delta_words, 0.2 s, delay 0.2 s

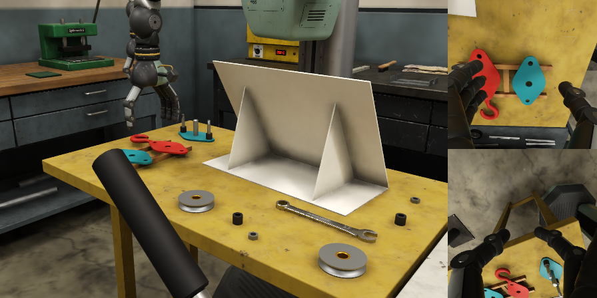R -282 260 1497, 0 100 0, 89 0 46, 32, tips 0 -26 145, 23 100 131, 0 24 147, -23 100 132. L -181 277 1053, 0 100 0, -69 0 -73, 99, tips 0 59 145, 23 -58 147, 0 -58 146, -23 -58 147. Base. Camera 1263, 0 32 95, 100 0 0

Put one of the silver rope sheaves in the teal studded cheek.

R right 0 tipaway 0 open 1t500500500i500503497m500500500r500503497 L right 34 down 4 near 72 tipaway 0 open 1t500500500i500500500m500500500r500499500
